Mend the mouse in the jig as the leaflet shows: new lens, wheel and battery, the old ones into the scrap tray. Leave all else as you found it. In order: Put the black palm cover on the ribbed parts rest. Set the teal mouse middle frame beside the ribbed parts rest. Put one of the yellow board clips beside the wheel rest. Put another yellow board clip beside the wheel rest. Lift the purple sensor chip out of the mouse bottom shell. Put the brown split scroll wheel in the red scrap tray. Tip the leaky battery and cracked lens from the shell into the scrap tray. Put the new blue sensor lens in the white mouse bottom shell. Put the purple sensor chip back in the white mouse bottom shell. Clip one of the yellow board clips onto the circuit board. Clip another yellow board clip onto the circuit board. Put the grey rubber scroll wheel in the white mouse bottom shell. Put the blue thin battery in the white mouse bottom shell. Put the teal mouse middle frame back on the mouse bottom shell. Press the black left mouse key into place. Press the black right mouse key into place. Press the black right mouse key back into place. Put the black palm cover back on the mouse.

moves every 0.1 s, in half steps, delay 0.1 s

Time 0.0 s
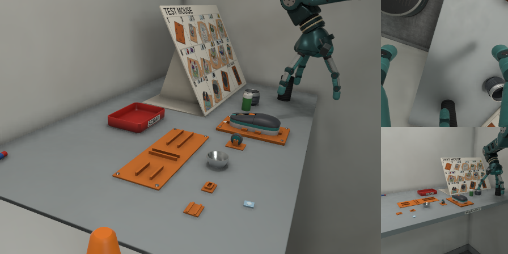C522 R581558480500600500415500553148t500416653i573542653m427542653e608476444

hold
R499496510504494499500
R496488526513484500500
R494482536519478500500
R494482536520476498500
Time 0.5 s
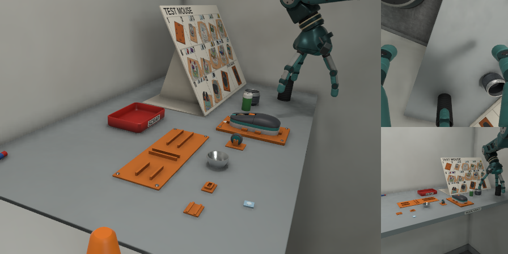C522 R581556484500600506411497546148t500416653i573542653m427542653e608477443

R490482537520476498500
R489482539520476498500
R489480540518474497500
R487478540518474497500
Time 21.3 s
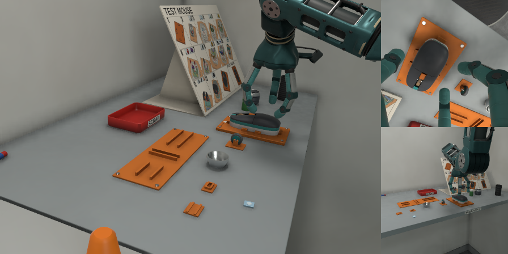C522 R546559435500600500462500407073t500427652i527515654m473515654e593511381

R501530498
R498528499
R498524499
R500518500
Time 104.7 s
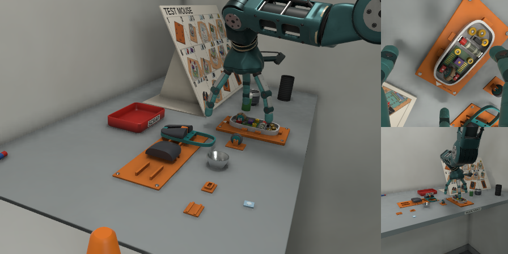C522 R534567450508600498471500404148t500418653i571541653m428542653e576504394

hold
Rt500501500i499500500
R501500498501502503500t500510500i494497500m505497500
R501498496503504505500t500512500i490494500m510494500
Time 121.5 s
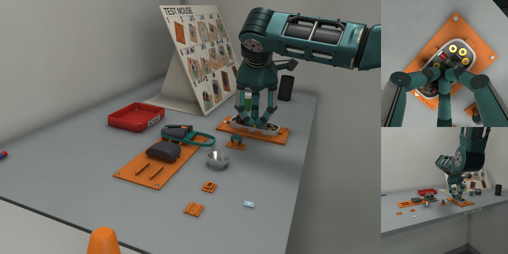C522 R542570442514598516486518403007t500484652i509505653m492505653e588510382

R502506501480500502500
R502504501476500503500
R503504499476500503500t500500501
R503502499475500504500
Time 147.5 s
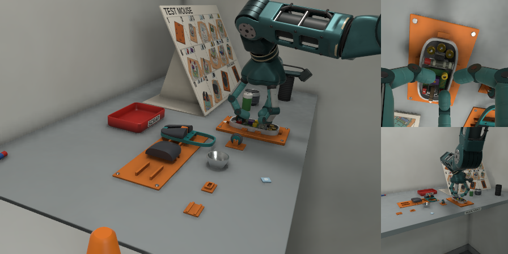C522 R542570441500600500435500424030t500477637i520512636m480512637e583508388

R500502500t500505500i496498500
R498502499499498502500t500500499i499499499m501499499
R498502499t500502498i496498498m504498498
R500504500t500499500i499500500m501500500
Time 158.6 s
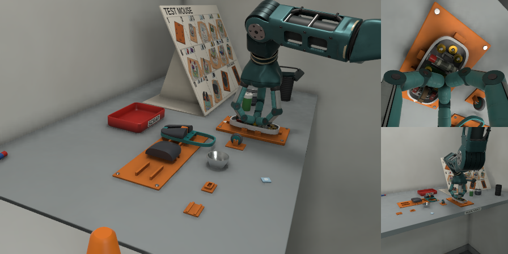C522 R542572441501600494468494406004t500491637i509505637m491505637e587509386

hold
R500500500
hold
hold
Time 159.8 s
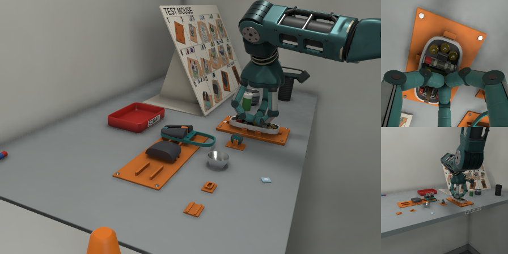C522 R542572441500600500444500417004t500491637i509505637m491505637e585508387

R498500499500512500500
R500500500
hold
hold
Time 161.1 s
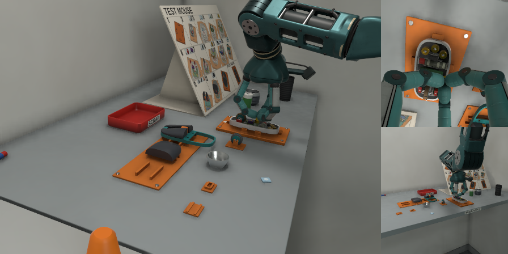C522 R543568437500600500436500423004t500491637i509505637m491505637e585509386

R509496472
R510498470
R511502468
R511506468
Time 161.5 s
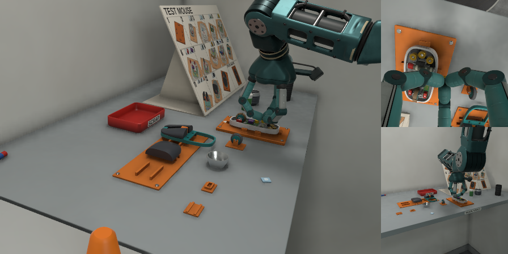C522 R545567431500600500436500423004t500491637i509505637m491505637e589510382

R511508468
R510510470
R509514472498502499500
R509516473
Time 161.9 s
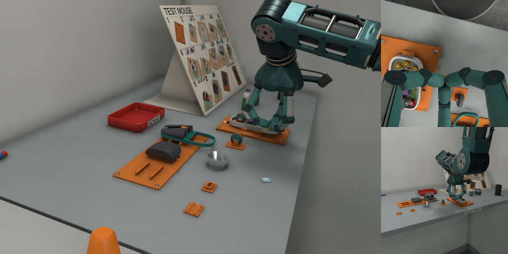C522 R547569424500600500436500423004t500491638i509505637m491505637e593511379

R508518477
R504520480
R503524486
R503526491
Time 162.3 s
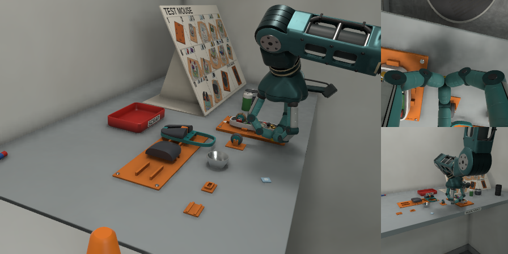C522 R548573420500600500436500423004t500491638i509505637m491505637e596512377

R501516496
hold
R500500500
hold
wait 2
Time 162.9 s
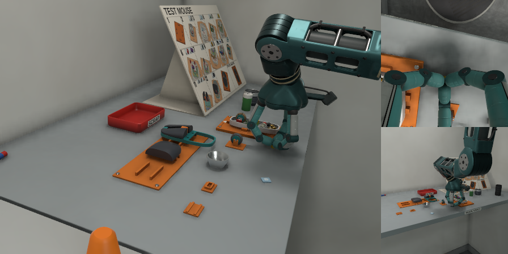C522 R549576419500600500436500423004t500491638i509505637m491505637e596512376

R500502500
hold
R499504502
hold
R500504500
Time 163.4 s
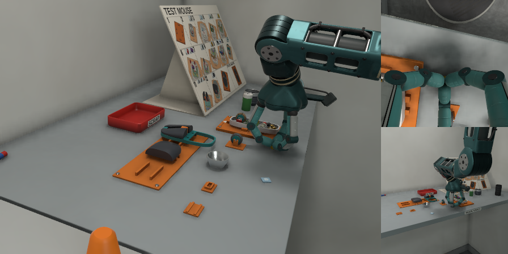C522 R549577419500600500436500423004t500491638i509505637m491505637e596512376

R500504500
hold
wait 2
Rt500505496i493496494m507496495
Rt500500499i499500500m501500500
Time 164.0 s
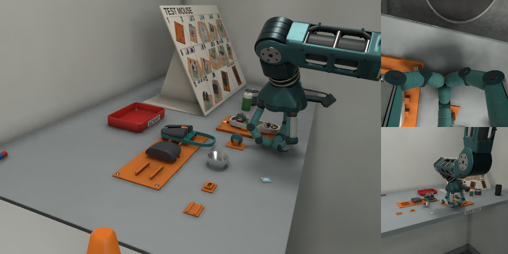C522 R549577419500600500436500423004t500491638i509505637m491505637e596512376

Rt500499500i501500500m499500500
Rt500498500i502501500m498501500
Rt500497500i503502500m497502500
Rt500494500i505503500m495503500
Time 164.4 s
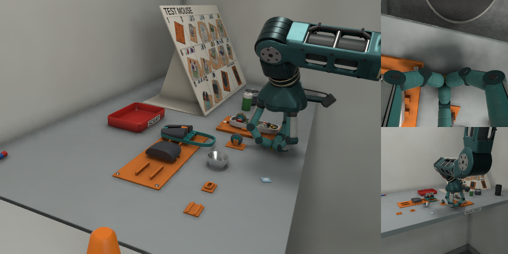C522 R549577419500600500436500423005t500490637i510506637m491505637e596512376

Rt500490499i508504499m492505499
Rt500492499m494504499
hold
Rt500499500i501501500
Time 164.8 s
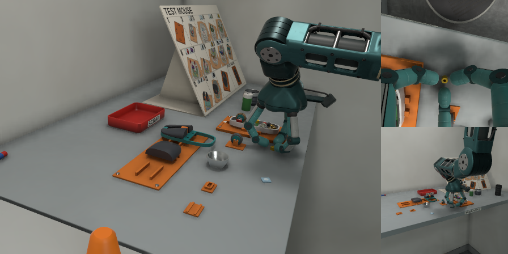C522 R549577419500600500436500423022t500480637i517510636m484509636e596512376

hold
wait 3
R500492500
R499484502
R499476504
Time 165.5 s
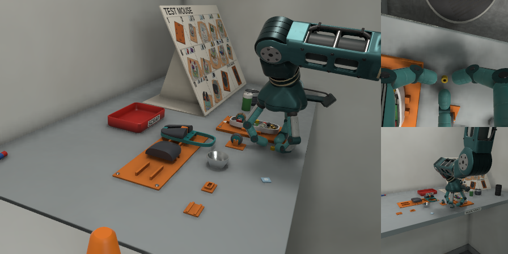C522 R549577419500600500436500423025t500479637i518510636m482510636e596512376

R498472506
R496472511500508500500
R497476516500518500500
R497478522500524500500
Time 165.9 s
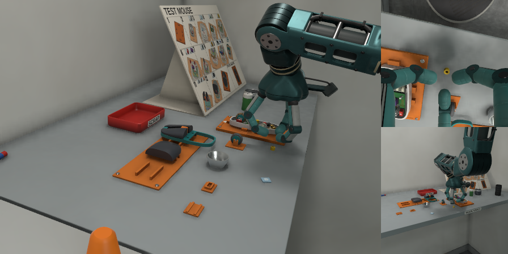C522 R548571420500600500434500425025t500479637i518510636m482510636e595512377

R495482528500524500500
R496486532500522500500
R495486534500522500500
R494488536500524500500
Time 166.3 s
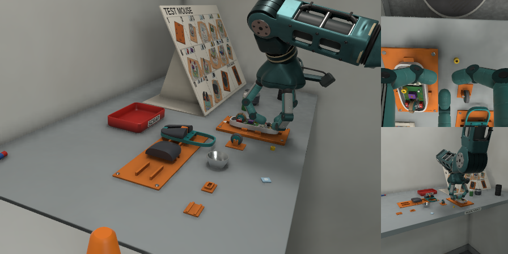C522 R547567426499600500422500438025t500479637i518510636m482510636e590511381

R492490537500524500500
R494494538501522498500
R494498538501522498500
R496500539500522500500
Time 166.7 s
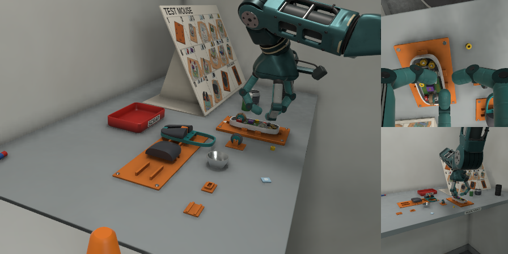C522 R546565434500600500412500452025t500479637i518510636m482510636e584508387

R496502537500522500500
R496506532500524500500
R497508528500524500500
R496512524502522501500
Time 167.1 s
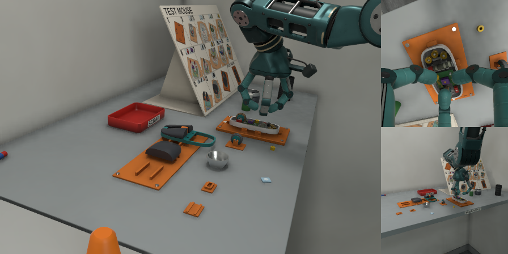C522 R545566442500600499405500468025t500479637i518510636m482510636e579505394

R497514520502520501500
R497516514500514500500
R497516508
hold
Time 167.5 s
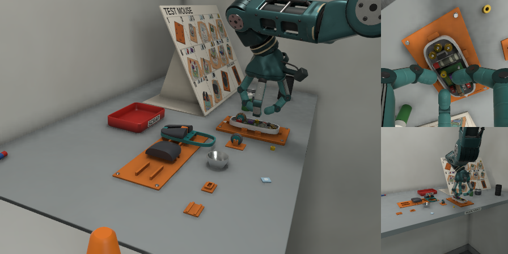C522 R544569447500600500402500482025t500479637i518510636m482510636e575502399

hold
hold
hold
R502504501t500502500i499499500m501499500
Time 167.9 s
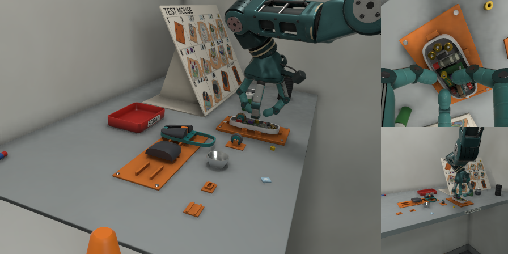C522 R544570447500600500401500483025t500479637i518510636m482510636e575501400

R502506501t500503499i497498499m503498499
R502504501t500503500i498499500m502499500
R500504500t500501500i499499500
R501506498t500502498i497498498m503498498
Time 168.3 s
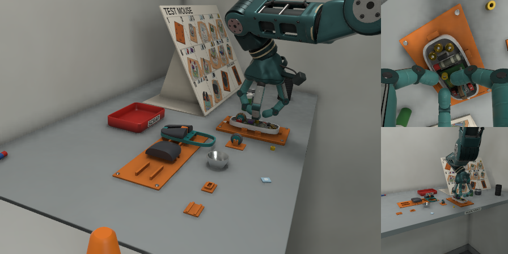C522 R544571447500600500402500483020t500482636i516509636m484509636e575501400

R500506500t500500499i499500500m501500500
R500506500t500502499i497498499m503498499
R500506500t500500501i500500501m500500501
R500506500i499499500m501499500
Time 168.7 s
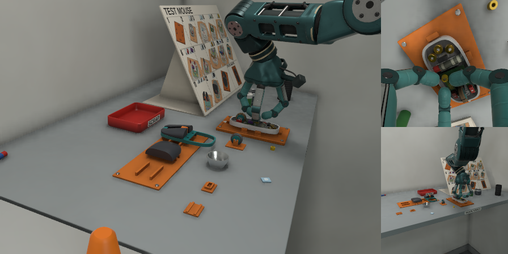C522 R545572447500600500402500483016t500483635i514508635m486508635e575501400

R500506500t500500501i501501501m499500501
hold
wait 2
Rt500505500i496498500m504498500
hold
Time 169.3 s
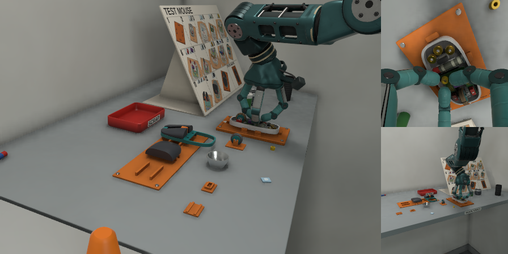C522 R545573447500600500402500483016t500484636i514508636m486508636e575501400

Rt500505500i496498500m504498500
R499500497t500504500i496498500m504498500
Rt500504500i496498500m504498500
R500500500t500504500i496498500m504498500
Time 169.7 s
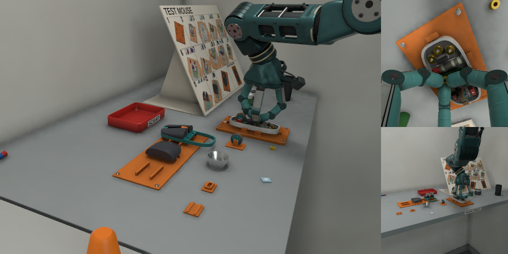C522 R544573447500600500402500483006t500489636i510506636m490506636e575501400

Rt500499500i496497500m500500499
Rt500502498i498499498m503498497
Rt500504497i495497496m506497496
Rt500503498i497499497m504498498
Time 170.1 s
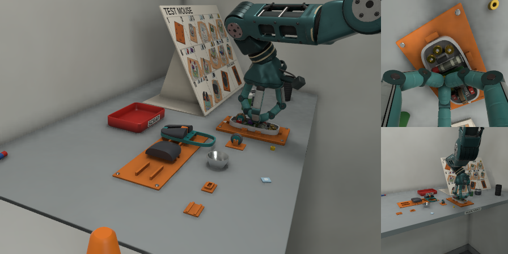C522 R544573447500600500402500483003t500490637i508505638m491505636e574501400

Ri498499498
hold
hold
hold
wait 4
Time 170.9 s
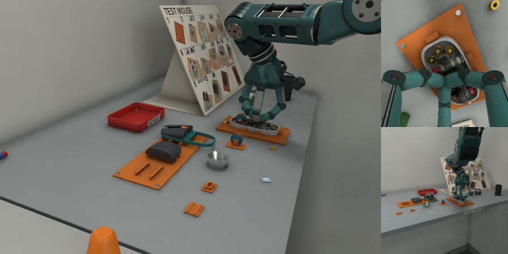C522 R545573447500600500402500483001t500490636i508505637m494504635e575501400

R500500500500506500500t500504498i495497496m503499498
R499500502500512500500t500506496i492496494m505497496
R499502502500516500500
R499500502501516498500t500505496i492495493m506496495
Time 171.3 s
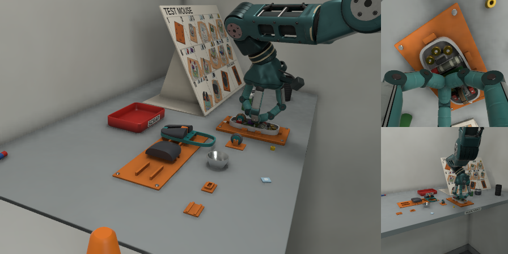C522 R544573447500600500401500488000t500492636i508504636m494504635e574501401

R499500502504510495500t500506496i491495492m508496494
R500500500507504492500t500508495i489494491m510494492
R498500499508500488500t500509494i487493490m512493491
R498498499508500488500t500510493i486492488m513492489
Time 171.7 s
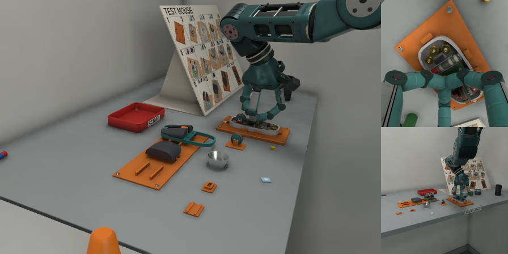C522 R544573447504600503400504495000t500493635i507504635m494504635e572500402

R499498497508500490500t500511492i485491486m515492487
R501500498508500490500
R498500499508500490500
R498500499508500490500
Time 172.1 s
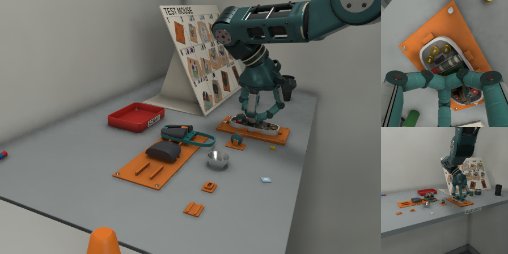C522 R544573447513599509401513495000t500494635i506504635m494504635e569498401

R500500500505500491500
R500500500504500493500
R500498500504500495500
hold
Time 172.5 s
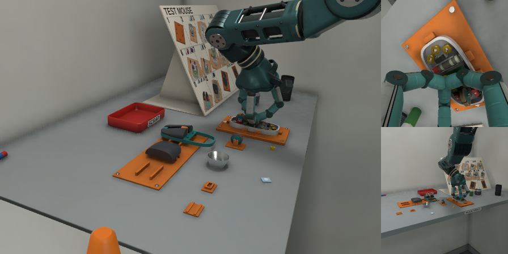C522 R544573447518597513402519496000t500494635i506504635m494504635e566496402

R500500500
hold
hold
R500500500496496505500t500509493i487492488m513493489
R501500498491490509500t500501497i495497494m505497495
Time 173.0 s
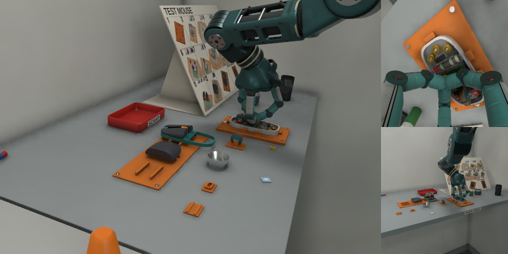C522 R544573447519597514402519496000t500494635i506504635m494504635e565496402

R502500501489490513500t500493501i505503500m495503500
R504500501489490513500t500490502i508505501m491505502
R502500501490490511500
R502500501490490511500t500495501
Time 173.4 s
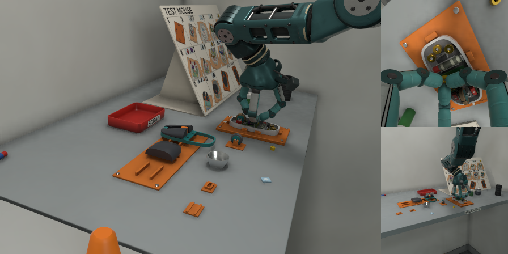C522 R545573447509599507401510487010t500486636i511507636m489507635e570499401

R499500502492490512500
R502500501492490510500
R502498501494494506500
R500500500
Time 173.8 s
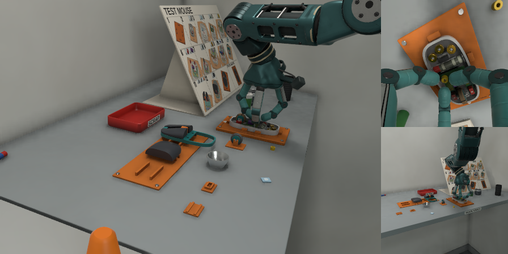C522 R544573447501600500402501479017t500483636i514508636m485509637e574501400

hold
hold
hold
hold
R500500500
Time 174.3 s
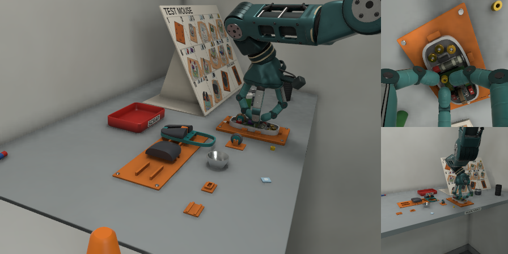C522 R544573447500600500402500479017t500483636i514508636m485509637e575501400

R500502500
R500504500
R500504500
hold
hold
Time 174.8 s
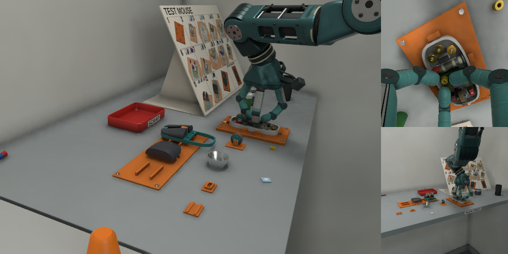C522 R544574447500600500402500479017t500483636i514508636m485509637e574501400

hold
Rt500505500i496498500m505497500
hold
R501500498t500505500i496498500
Rt500505500i496497500m505497500
Rt500504500i496497500m505497500
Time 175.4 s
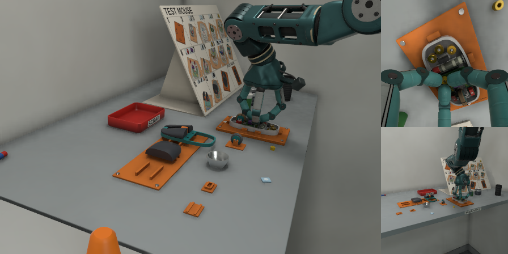C522 R544574447500600500402500479008t500488636i511506637m489506637e574501400

Rt500504500i496497500m502499500
Rt500501499i499499499m502499498
Rt500503497i496498496m505497496
Ri495497495m506497495
